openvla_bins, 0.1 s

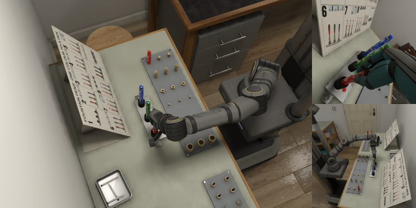R -3 77 1274, -4 43 90, -44 -82 37, 4, tips 13 30 104, 18 48 105, 3 46 106. Base. Camera 2148, 3 -43 -90

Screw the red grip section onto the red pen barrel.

129 128 128 128 129 132 0 128 128 128 128 128 128 128 128 128 128 128 128
